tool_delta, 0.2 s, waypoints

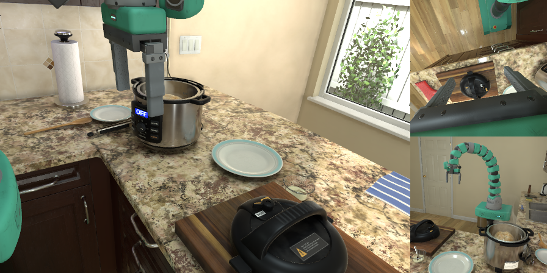R -88 150 412, 5 100 1, -57 2 82, 110. Camera 576, 4 46 89, 100 -9 0

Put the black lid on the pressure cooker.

R490494501507489501500
